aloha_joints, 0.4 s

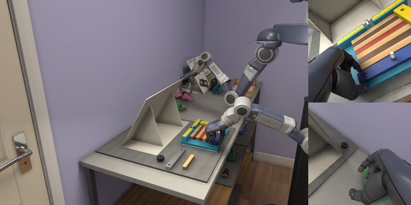R joints 43 33 15 99 23 -104 -16, 421 -487 164, 11 24 -97, 91 -42 0, 26, tips 15 18 125, 15 75 125, 6 43 74, -10 40 66, -21 39 60. L joints -19 14 -8 98 15 -75 -10, 438 -33 44, -6 -10 -99, -77 64 -2, 14, tips 15 -26 124, 15 -66 126, 7 -45 63, -10 -42 56, -22 -42 51. Torso joints 632. Base. Camera 903 924 596, -18 -93 -32, -98 20 -4
[-0.324, 0.236, -0.140, 1.718, 0.270, -1.317, -0.175, 0.15, 0.015, -0.026, 0.124, 0.015, -0.066, 0.126, 0.007, -0.045, 0.063, -0.010, -0.042, 0.056, -0.022, -0.042, 0.051, 0.756, 0.578, 0.253, 1.726, 0.397, -1.807, -0.285, 0.27, 0.015, 0.018, 0.125, 0.015, 0.075, 0.125, 0.006, 0.043, 0.074, -0.010, 0.040, 0.066, -0.021, 0.039, 0.060, 0.632, 0.000, 0.000, 0.000]

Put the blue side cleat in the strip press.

[-0.324, 0.234, -0.140, 1.717, 0.271, -1.315, -0.176, 0.26, 0.015, -0.020, 0.125, 0.015, -0.074, 0.125, 0.006, -0.044, 0.072, -0.010, -0.041, 0.062, -0.022, -0.039, 0.057, 0.756, 0.578, 0.253, 1.726, 0.397, -1.808, -0.285, 0.28, 0.015, 0.018, 0.125, 0.015, 0.075, 0.125, 0.006, 0.043, 0.074, -0.010, 0.040, 0.066, -0.021, 0.039, 0.060, 0.632, 0.000, 0.000, 0.001]
